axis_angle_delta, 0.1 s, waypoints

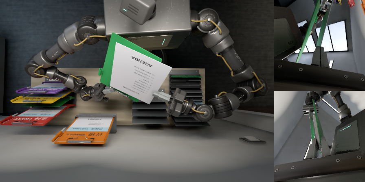R 338 -184 1195, -6 81 58, -66 41 -64, 12. L 380 18 1351, -44 -90 -6, 77 -41 49, 0. Base. Camera 391 -56 2106, -4 -1 -100, 6 100 -1

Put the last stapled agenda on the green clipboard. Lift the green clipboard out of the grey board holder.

right position: -1.2 0.1 -0.3; rotation: 0.47 0.52 0.71 6.1; gripper: 0.0
left position: -3.5 -3.9 -1.5; rotation: -0.38 -0.93 0.04 2.1; gripper: 0.0
base: 0.0 0.0 -0.1
